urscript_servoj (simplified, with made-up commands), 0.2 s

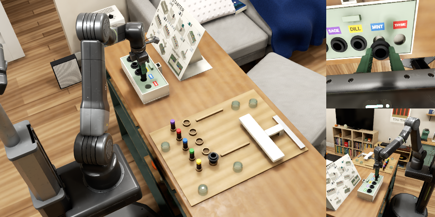R joints -56 46 76 0 58 57, 425 424 145, 0 0 -100, -1 -100 0, 32. Torso joints 506. Base. Camera 7 -916 1432, 23 62 -75, 90 -43 -8
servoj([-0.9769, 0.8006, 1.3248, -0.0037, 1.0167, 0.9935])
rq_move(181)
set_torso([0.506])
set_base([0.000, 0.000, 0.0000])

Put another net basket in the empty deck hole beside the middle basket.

servoj([-0.9826, 0.8119, 1.3169, -0.0003, 1.0088, 0.9977])
rq_move(255)
set_base([0.000, 0.000, 0.0002])
